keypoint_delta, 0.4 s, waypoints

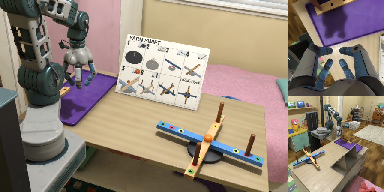R -223 598 1077, 1 100 0, 99 0 13, 36, tips 0 -27 157, 28 0 157, 0 27 157, -27 0 157. Base. Camera 773, 4 51 86, 100 -7 0

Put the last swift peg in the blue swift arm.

R346529534497500483497501518t500499500i500500500m500500500r500500500 B500500500
